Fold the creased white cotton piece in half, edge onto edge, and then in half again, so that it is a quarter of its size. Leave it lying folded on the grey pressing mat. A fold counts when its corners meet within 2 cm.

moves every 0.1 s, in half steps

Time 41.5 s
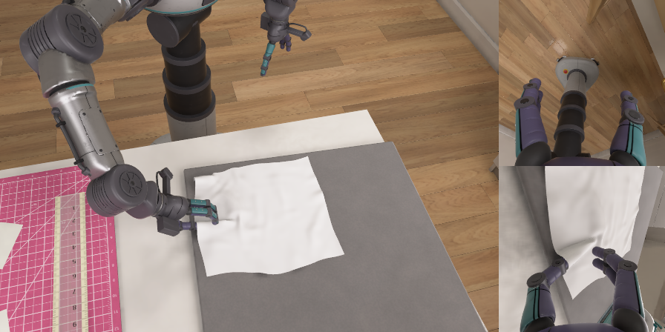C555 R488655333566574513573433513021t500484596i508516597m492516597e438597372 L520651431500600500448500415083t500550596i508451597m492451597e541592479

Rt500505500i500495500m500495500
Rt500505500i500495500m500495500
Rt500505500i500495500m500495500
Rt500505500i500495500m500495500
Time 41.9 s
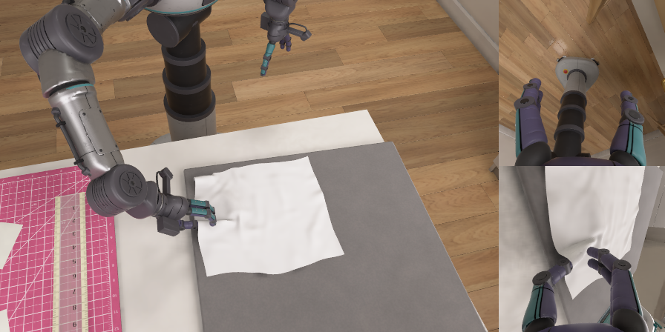C555 R488655333566574513573433513009t500490596i508510597m492510597e438597372 L520651431500600500448500415083t500550596i508451597m492451597e541592479

Rt500505500i500495500m500495500
Rt500506500i500495500m500495500
Rt500506500i500495500m500495500
Rt500506500i500495500m500495500
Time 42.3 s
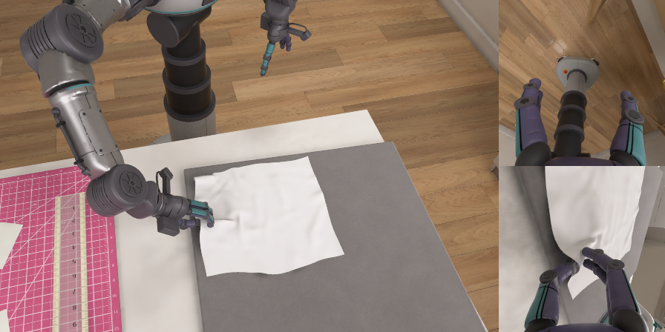C555 R488655333566574513573433513000t500496596i508505597m492505597e438597372 L520651431500600500448500415083t500550596i508451597m492451597e541592479

Rt500506500i500494500m500495500
Ri500494500m500494500
Rt500505499i500493499m500493499
Rt500508496i500493497m500494497
Rt500516492i500488494m500489494
Rt500521487i500484491m500484491
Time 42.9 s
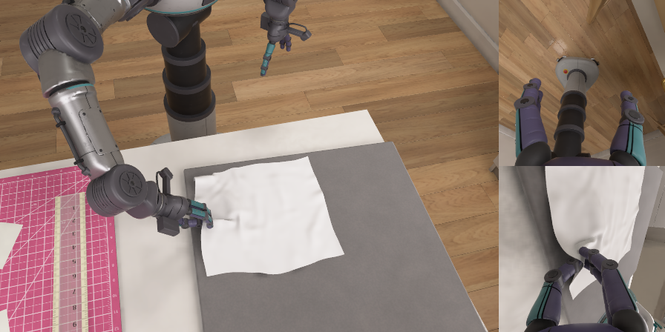C555 R488655333566574513573433513000t500498598i508502598m492503598e438597372 L520651431500600500448500415083t500550596i508451597m492451597e541592479

Rt500520487i500484491
hold
hold
hold
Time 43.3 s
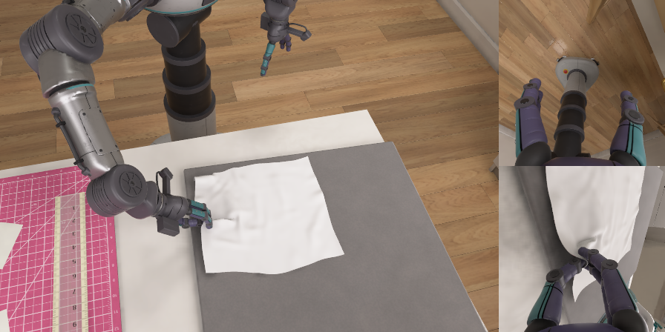C555 R488655333566574513573433513000t500500597i508501598m492502598e438597372 L520651431500600500448500415083t500550596i508451597m492451597e541592479

hold
hold
Rm500485491
hold
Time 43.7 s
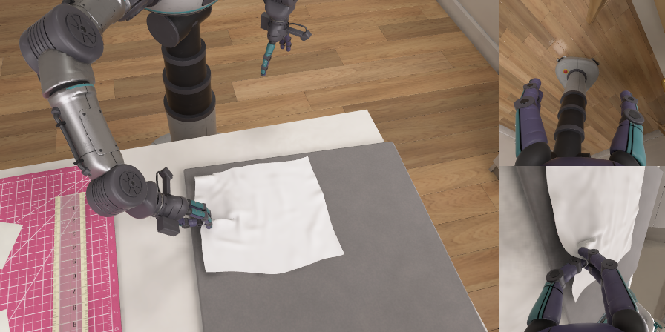C555 R488655333566574513573433513000t500501596i508501598m492501598e438597372 L520651431500600500448500415083t500550596i508451597m492451597e541592479

hold
hold
hold
hold
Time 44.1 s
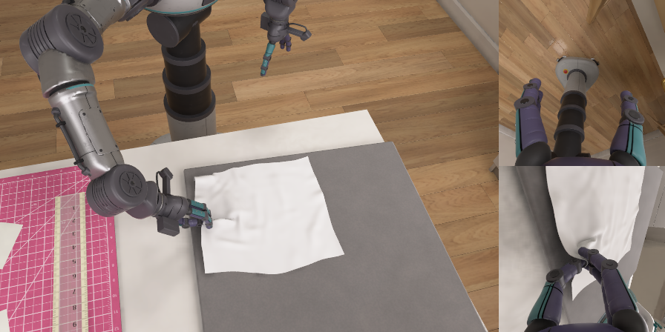C555 R488655333566574513573433513000t500501596i508501598m492502598e438597372 L520651431500600500448500415083t500550596i508451597m492451597e541592479

hold
hold
hold
hold
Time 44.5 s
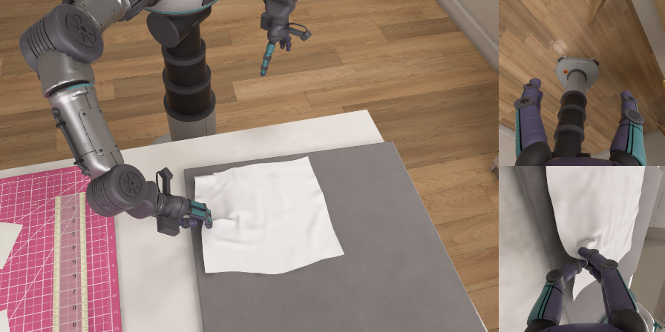C555 R488655333566574513573433513000t500501596i508502598m492502598e438597372 L520651431500600500448500415083t500550596i508451597m492451597e541592479

hold
hold
hold
hold
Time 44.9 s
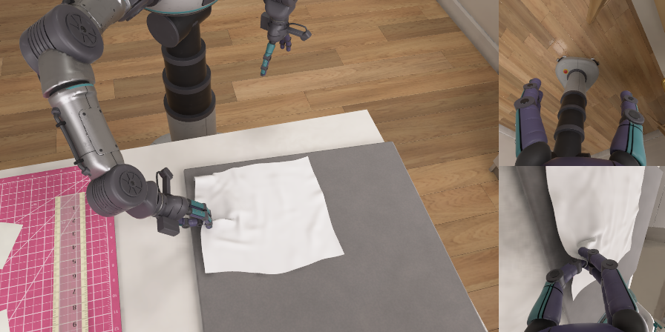C555 R488655333566574513573433513000t500501596i508502598m492502597e438597372 L520651431500600500448500415083t500550596i508451597m492451597e541592479

R503496501499500507500
R503492501496500515500
R503490501495500518500
R504490503494500520500
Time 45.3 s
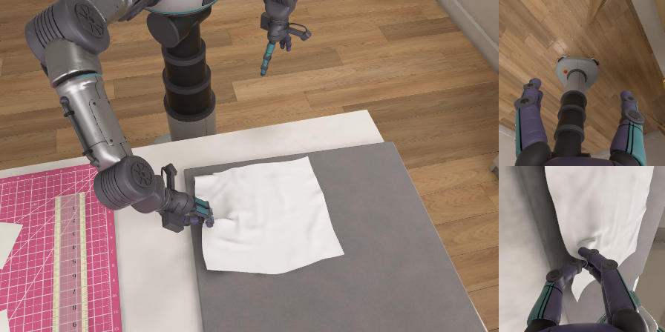C555 R488654333557581510580442515000t500501596i508502598m492502598e441594373 L520651431500600500448500415083t500550596i508451597m492451597e541592479

R506490504493500523500
R508490503493500523500
R508490503492500526500
R508492503491502528500
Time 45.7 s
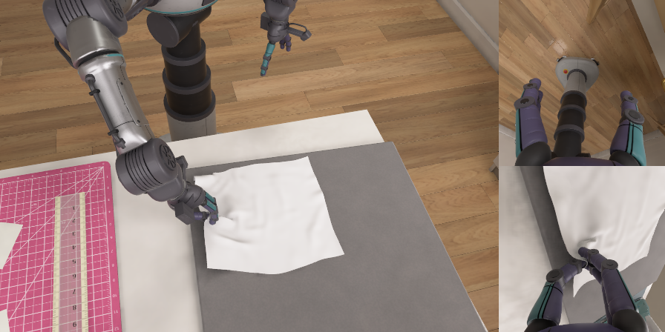C555 R490652333540591505590459518000t500501596i508502598m492502598e449588375 L520651431500600500448500415083t500550596i508451597m492451597e541592479

R512494503491502528500
R515494504492500530500
R516494506491502533500
R518496505489502534500
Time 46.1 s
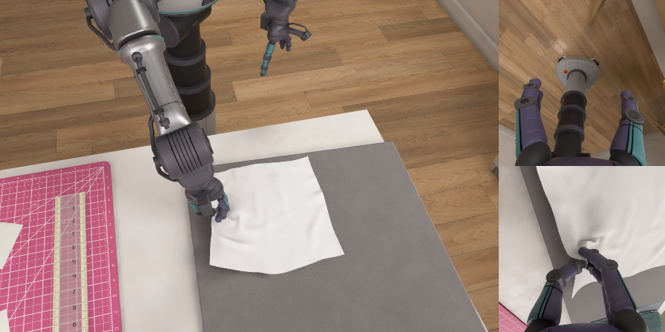C555 R493651334517598498597483518000t500501596i508502598m492502598e461585379 L520651431500600500448500415083t500550596i508451597m492451597e541592479

R520496506487502533500
R521498508487502533500
R523498507488502530500
R522498505486504526500
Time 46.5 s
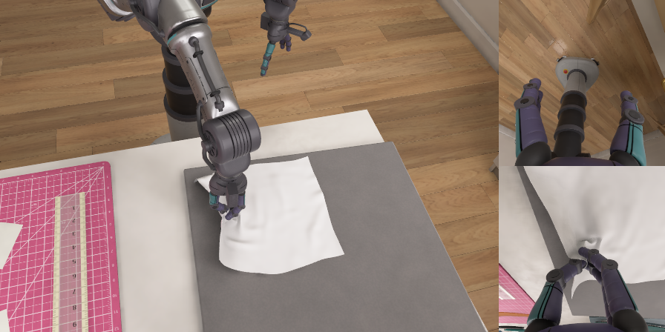C555 R497651335493599488598509517000t500502596i508502598m492502598e474586385 L520651431500600500448500415083t500550596i508451597m492451597e541592479

R521500508489504523500
R521502508489502518500
R520500506490502516500
R520500506490502516500
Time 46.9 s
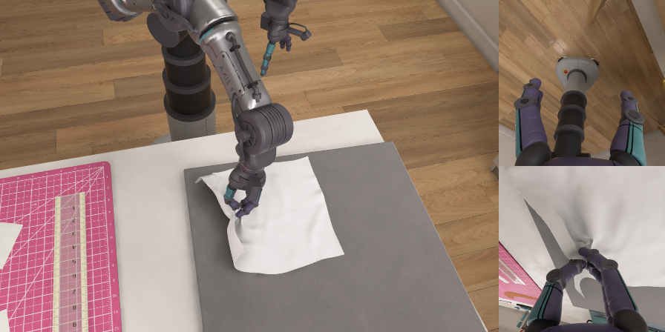C555 R501651336479596480596524514000t500502596i508502598m492502598e482589389 L520651431500600500448500415083t500550596i508451597m492451597e541592479

R520500506491502513500
R519500507491502509500
R516502506493502508500
R515504504494502505500
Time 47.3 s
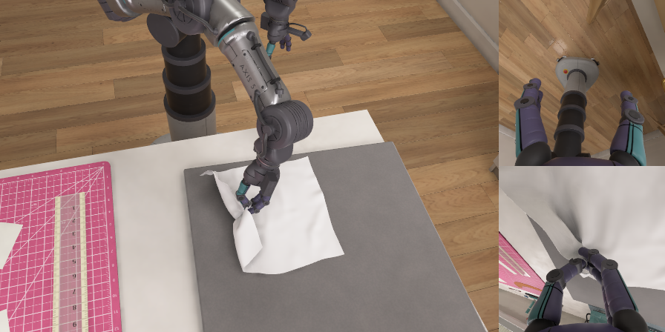C555 R505651338472592474594532510000t500502596i508502598m492502598e487593392 L520651431500600500448500415083t500550596i508451597m492451597e541592479

R510502502
R503500501498500501500
hold
hold
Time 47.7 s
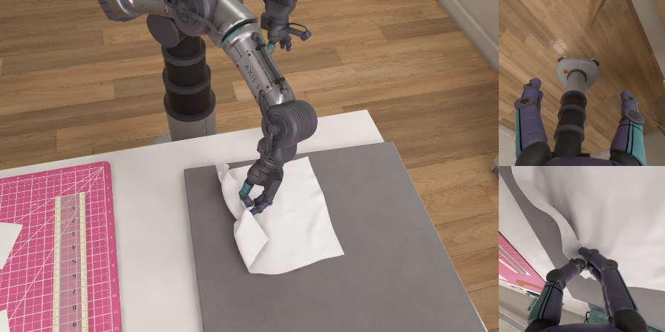C555 R506652338471592473594533510000t500502596i508502598m492502598e488594393 L520651431500600500448500415083t500550596i508451597m492451597e541592479

hold
hold
hold
hold
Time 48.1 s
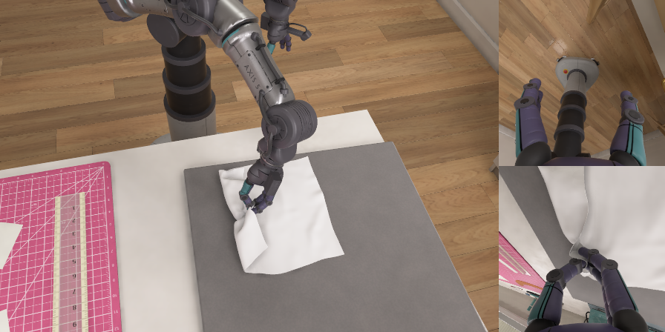C555 R506652338471592473594533510000t500502596i508502598m492502598e488594393 L520651431500600500448500415083t500550596i508451597m492451597e541592479

hold
hold
hold
hold
R507500501497500499500
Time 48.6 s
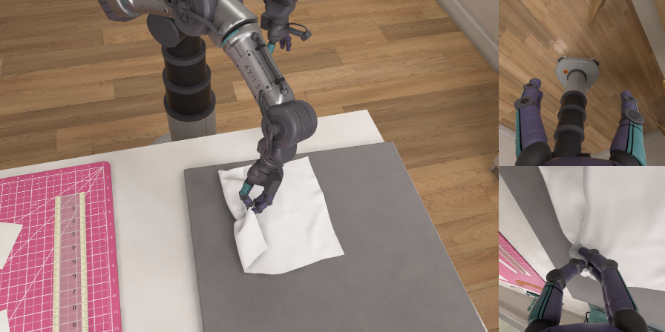C555 R506652338471592473594533510000t500502596i508502598m492502598e488594393 L520651431500600500448500415083t500550596i508451597m492451597e541592479

R515502504496500495500
R522502505495498494500
R525502506495498494500
R528502507494498492500
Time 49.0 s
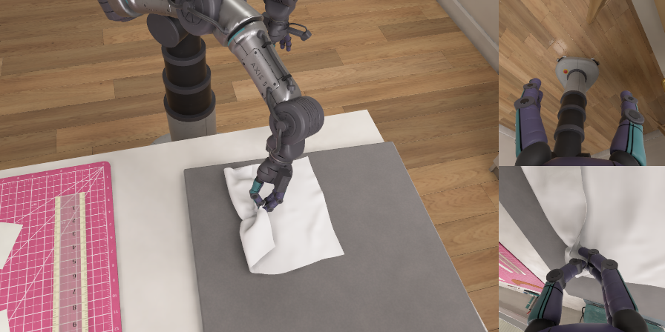C555 R512652339476592469595528510000t500502596i508502598m492502598e490595394 L520651431500600500448500415083t500550596i508451597m492451597e541592479

R530502508494498492500
R532502507494498492500
R534502506495498489500
R531504505495498489500
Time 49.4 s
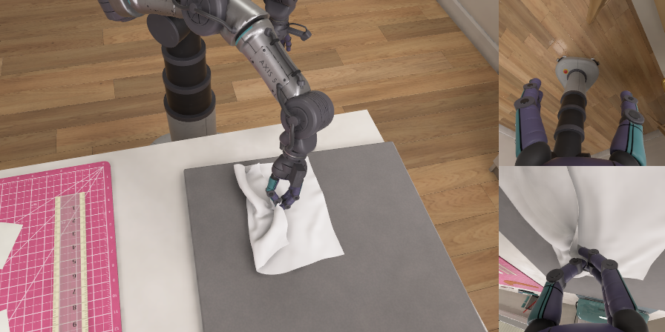C555 R519653340483592464597522510000t500502596i508502598m492502598e492596396 L520651431500600500448500415083t500550596i508451597m492451597e541592479

R529504506494496492500
R528502507494496492500
R527502505494498492500
R526502503494498492500
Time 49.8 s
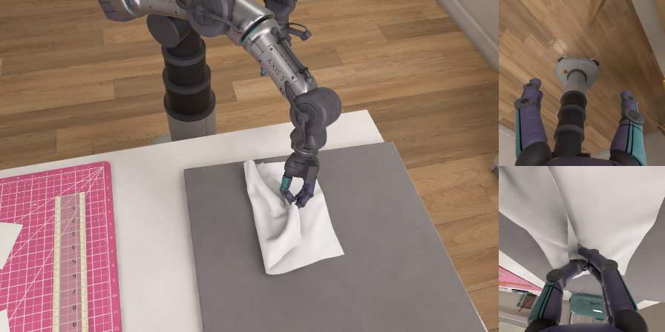C555 R525654341490591460598516511000t500502596i508502598m492502598e493598397 L520651431500600500448500415083t500550596i508451597m492451597e541592479

R522500505497498493500
R518500505497498495500
R515500504497498495500
R510500502
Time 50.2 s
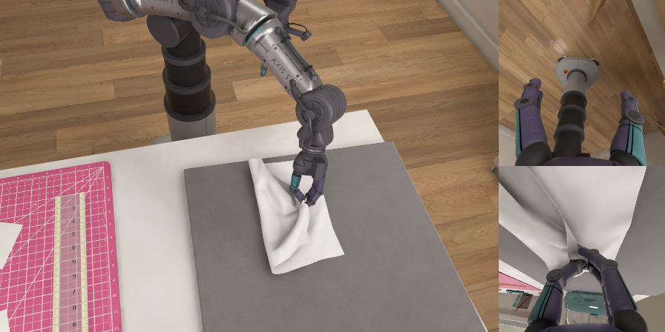C555 R529654342494591458598512512000t500502596i508502598m492502598e494599398 L520651431500600500448500415083t500550596i508451597m492451597e541592479

hold
hold
hold
R504502500497500499500
R510506502496498497500
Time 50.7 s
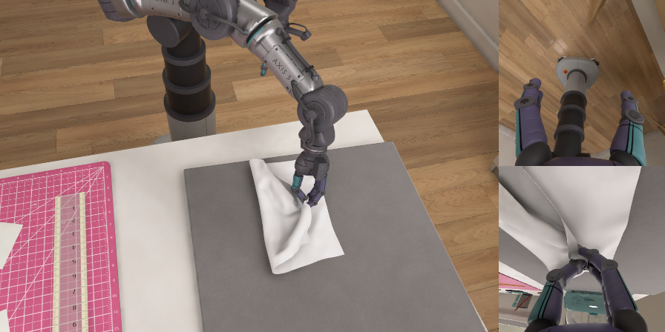C555 R530654342495590457599512512000t500502596i508502598m492502598e494600398 L520651431500600500448500415083t500550596i508451597m492451597e541592479

R512508503495498498500
R515508504495500498500
R514508502496500497500
R512506501496500497500
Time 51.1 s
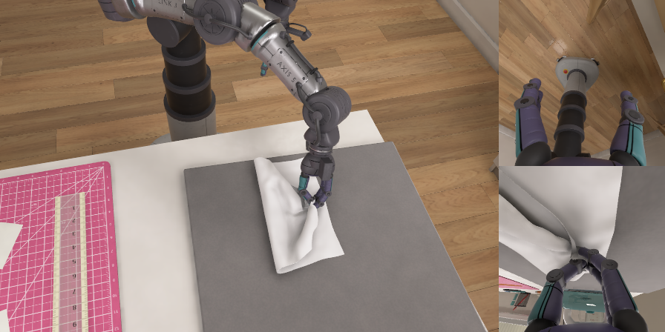C555 R533656343496589454599510512000t500502596i508502598m492502598e495602399 L520651431500600500448500415083t500550596i508451597m492451597e541592479

R505504502
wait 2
R500498500
hold
R497494499505498497500
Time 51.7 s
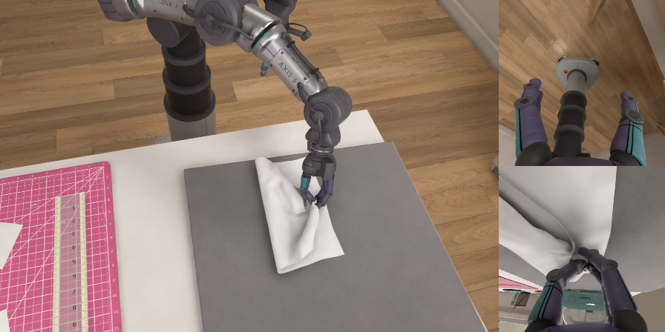C555 R534656343497589454599510512000t500502596i508502598m492502598e496603399 L520651431500600500448500415083t500550596i508451597m492451597e541592479

R495488498511496495500
R493486499514494491500
R490486498515494491500
R488484497519494489500
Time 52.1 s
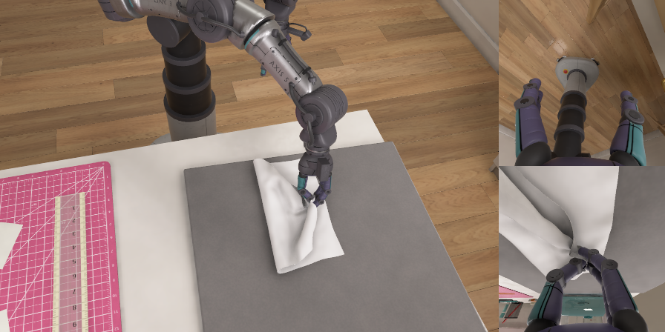C555 R533654342503593463598503517000t500502596i508502598m492502598e493599396 L520651431500600500448500415083t500550596i508451597m492451597e541592479

R485482496521494488500
R482484495520494486500
R480488496520496486500
R480488496521496488500
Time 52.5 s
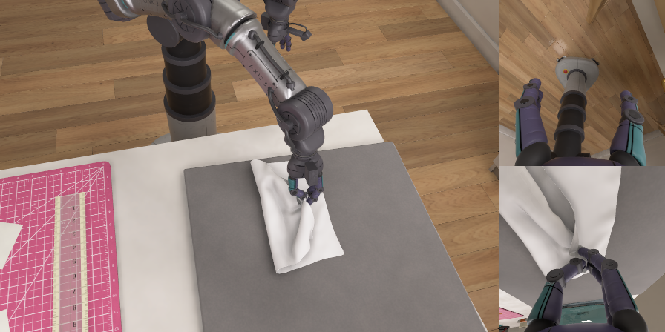C555 R529651342514597478597490520000t500502595i508502598m492502598e487594391 L520651431500600500448500415083t500550596i508451597m492451597e541592479

R480490496519496489500
R483492497516498488500
R486494498513500490500
R493496499506500495500
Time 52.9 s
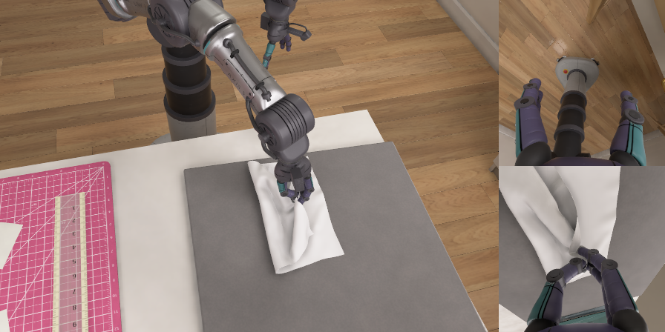C555 R526649341523597491596479520000t500502595i508501598m492502598e481592386 L520651431500600500448500415083t500550596i508451597m492451597e541592479

hold
R500500500
hold
R498500501
R498504501499500503500
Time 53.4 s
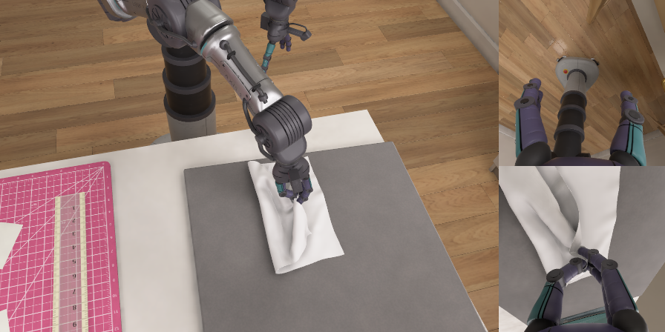C555 R525649341523597492596479520000t500502595i508501598m492502598e481592386 L520651431500600500448500415083t500550596i508451597m492451597e541592479

R497508499499500507500
R496512500498502510500
R496512500496502511500
R496512500494502511500
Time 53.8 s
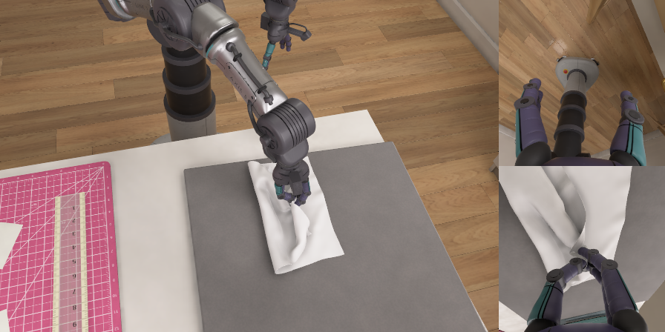C555 R524651341517598489597486520000t500502595i508501598m492502598e483594387 L520651431500600500448500415083t500550596i508451597m492451597e541592479

R496512500494502511500
R497512499495502509500
R497510499497500508500
R497506499498500505500
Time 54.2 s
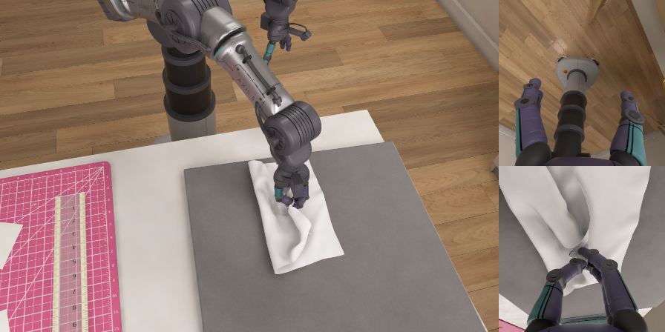C555 R524654341509599486598494519000t500502595i508501598m492502598e485597388 L520651431500600500448500415083t500550596i508451597m492451597e541592479

hold
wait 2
Rt500512492i500488493m500488493
Rt500499498i500500497m500500497
Rt500483501i500514499m500513499
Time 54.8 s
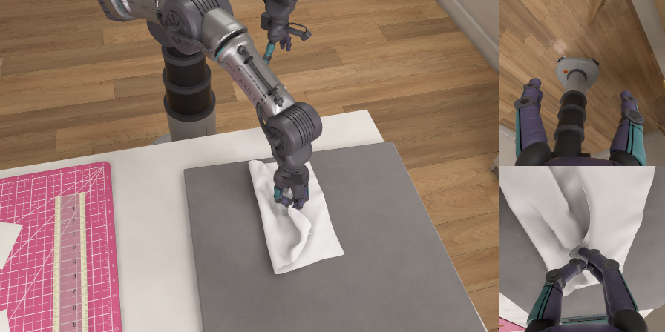C555 R523654340508599485598495519000t500502594i508502597m492504597e485597388 L520651431500600500448500415083t500550596i508451597m492451597e541592479

Rt500477501i500518499m500518499
Rt500475501i500520500m500518500
Rt500487500i500511500m500510500
Rt500496500i500504500m500504500
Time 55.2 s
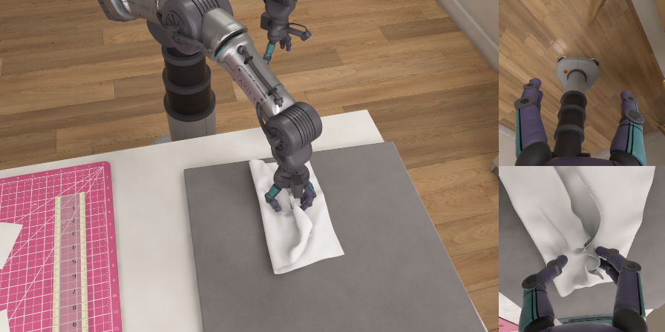C555 R523654341508599485598495519031t500478596i508521597m492521597e485597388 L520651431500600500448500415083t500550596i508451597m492451597e541592479

hold
Rm500499500
Rt500501500
R501496502
R504492503497500499500
R505486506
R506482508496500500500
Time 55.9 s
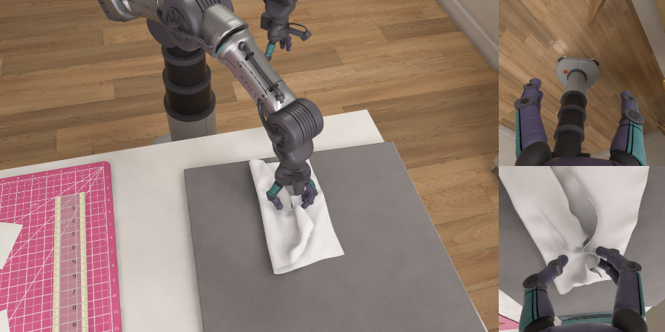C555 R524653341509598484598494519030t500479596i508521597m492520597e485596389 L520651431500600500448500415083t500550596i508451597m492451597e541592479

R502480510493500499500e507472521
R501478511490500498500
R498478514490500498500
R497478517490500498500
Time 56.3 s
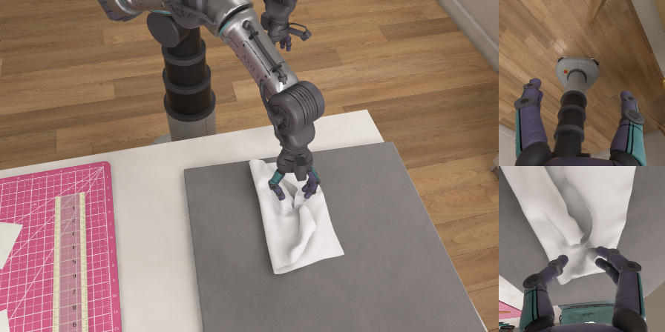C555 R525648344510597478598494519030t500479596i508521597m492520597e486589393 L520651431500600500448500415083t500550596i508451597m492451597e541592479

R497478517488500499500
R497482517490500498500
R497488512492500497500
R498494505
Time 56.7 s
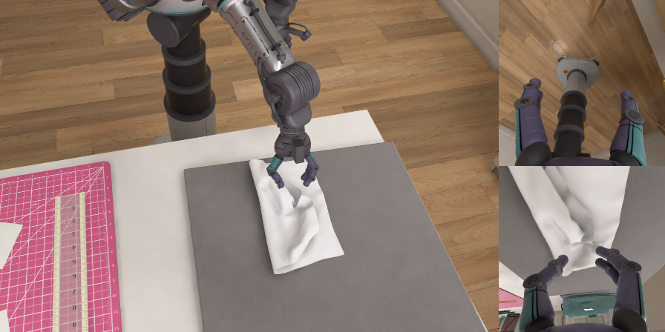C555 R524645347511595471598494520030t500479596i508521597m492520597e486582399 L520651431500600500448500415083t500550596i508451597m492451597e541592479

hold
hold
hold
R500498504499506498500
R501498511497512495500
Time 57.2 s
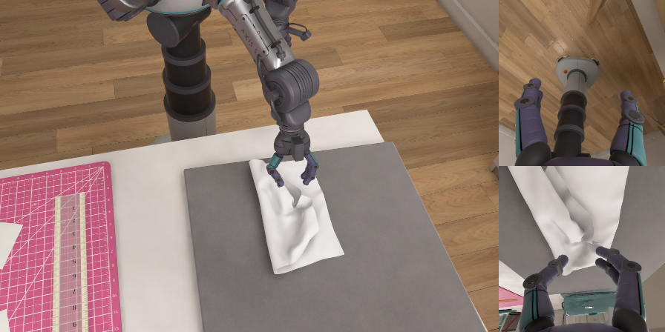C555 R524644347512595470598494518030t500479596i508521597m492520597e486581399 L520651431500600500448500415083t500550596i508451597m492451597e541592479

R500498515497516493500
R500498515495518494500
R500496515495520494500
R499496516496522491500
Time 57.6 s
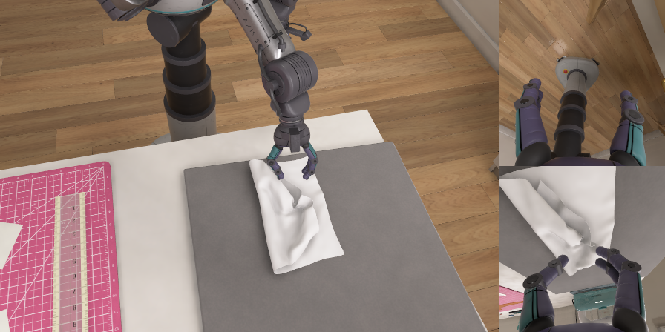C555 R524644350512593465599489505030t500479596i508521597m492520597e488579404 L520651431500600500448500415083t500550596i508451597m492451597e541592479

R500498518495522489500
R502498519493522490500
R500498520494524492500
R500498520495526489500
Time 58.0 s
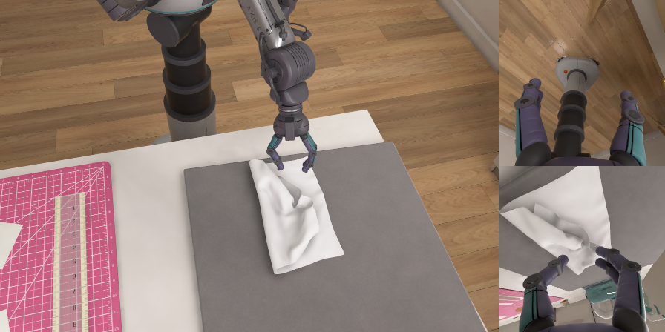C555 R524644354512590459598481488030t500479596i508521597m492520597e490577411 L520651431500600500448500415083t500550596i508451597m492451597e541592479

R500498520494526487500
R500498520493528490500
R500500520493528490500
R500502520492528488500e511504533
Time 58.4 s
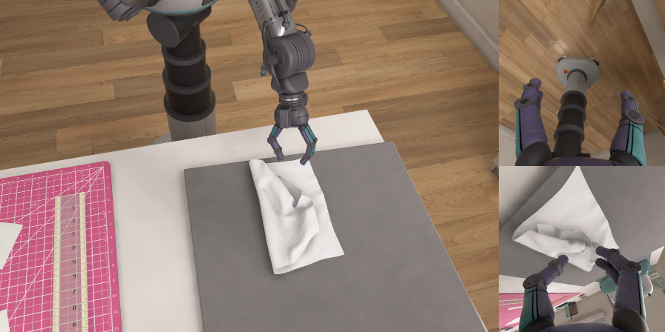C555 R524643359510587452591472469030t500479596i508521597m492520597e493578419 L520651431500600500448500415083t500550596i508451597m492451597e541592479

R500502518491530486500e509504529
R500502518494532487500e508506527
R500504518494532487500e505502520
R500504518492530488500e501498511
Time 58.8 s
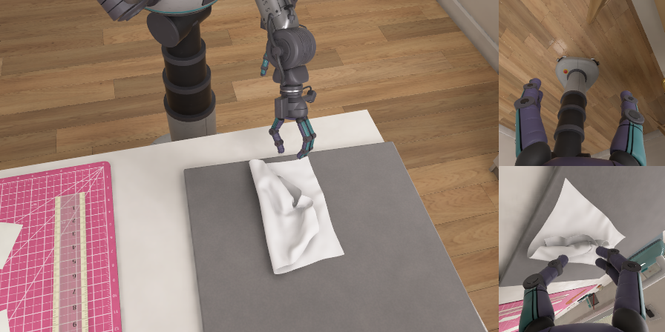C555 R524644363507583445578461450030t500479596i508521597m492520597e494579425 L520651431500600500448500415083t500550596i508451597m492451597e541592479

R501504517492530488500e498498505
R500506515491532486500e499500503
R500504513491532486500e501500502
R500504513491532486500e501500502
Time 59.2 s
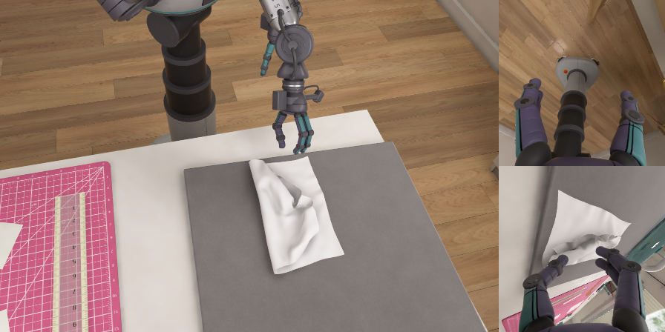C555 R524645366501579439560451437030t500479596i508521597m492520597e494578426 L520651431500600500448500415083t500550596i508451597m492451597e541592479

R500506513493532485500e503504501
R501508511493532485500e504506500
R500508509491532486500e506508499
R499508507492532488500e505510497
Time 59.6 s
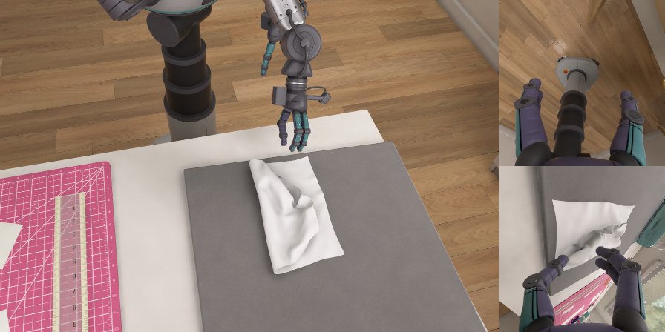C555 R524647368493576435538442428030t500479596i508521597m492520597e495579426 L520651431500600500448500415083t500550596i508451597m492451597e541592479

R499506507492530488500e505510497
R499506507494530487500
R498508505494530487500e507510497
R497510504492528488500e506510493
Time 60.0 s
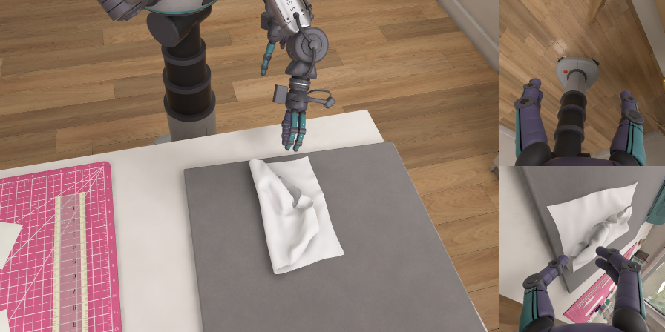C555 R523649370485573434515436425030t500479596i508521597m492520597e496582425 L520651431500600500448500415083t500550596i508451597m492451597e541592479

R497510504492526488500e506510493
R499508503495526489500e505512491
R498506501495526489500e503510488
R497508499493524490500e502508486
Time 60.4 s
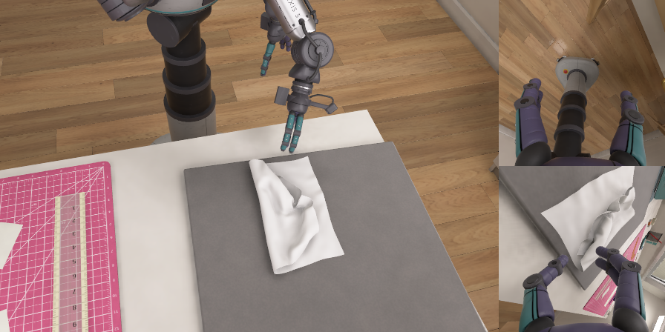C555 R523651370478572434494431427030t500479596i508521597m492520597e497584423 L520651431500600500448500415083t500550596i508451597m492451597e541592479

R497506499494522492500e501508484
R497506499496520491500
R497506499496520491500e501506484
R497506499495518494500e499506478
